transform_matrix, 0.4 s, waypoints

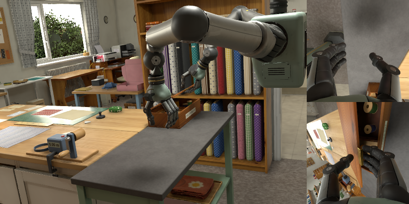R 554 -216 184, 64 0 -77, -77 1 -64, 22, tips 0 -20 145, 23 19 146, 0 19 147, -23 19 147. L 427 360 178, -2 0 -100, 100 -5 -2, 59, tips 0 39 145, 23 -37 147, 0 -38 147, -23 -38 147. Base. Camera -98 1359 526, 47 -85 -23, -88 -46 -10
right matrix: -0.009 -0.772 0.635 0.554 -1.000 0.012 0.000 -0.216 -0.007 -0.635 -0.772 0.184; gripper: 0.022; thumb: 0.000 -0.020 0.145; index: 0.023 0.019 0.146; middle: 0.000 0.019 0.147; ring: -0.023 0.019 0.147
left matrix: 0.046 0.999 -0.018 0.427 0.999 -0.046 0.002 0.360 0.001 -0.018 -1.000 0.178; gripper: 0.059; thumb: 0.000 0.039 0.145; index: 0.023 -0.037 0.147; middle: 0.000 -0.038 0.147; ring: -0.023 -0.038 0.147
base: 0.000 0.000 0.000

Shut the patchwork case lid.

right matrix: -0.010 -0.720 0.694 0.533 -1.000 0.011 -0.002 -0.216 -0.006 -0.694 -0.720 0.122; thumb: 0.000 -0.021 0.145; index: 0.023 0.019 0.147
left matrix: 0.046 0.999 -0.019 0.427 0.999 -0.046 0.003 0.360 0.002 -0.019 -1.000 0.178; gripper: 0.060; index: 0.023 -0.038 0.147
